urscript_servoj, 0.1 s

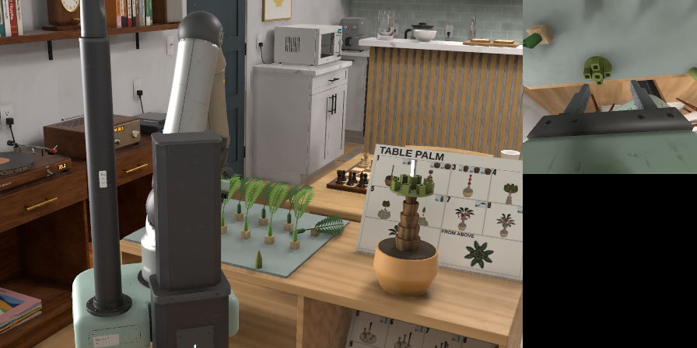R joints 39 18 13 132 3 50 16, 313 -111 79, -25 24 -94, -70 -72 0, 70. Torso joints 515. Base. Camera -1272 202 686, 92 -28 -28, -28 -96 2
servoj([0.6726, 0.3082, 0.2296, 2.2982, 0.0553, 0.8793, 0.2875])
rq_move(93)
set_torso([0.515])
set_base([0.000, 0.000, 0.0000])

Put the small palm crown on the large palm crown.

servoj([0.6337, 0.3334, 0.2473, 2.2937, 0.0720, 0.8504, 0.3291])
set_base([0.000, 0.000, -0.0001])
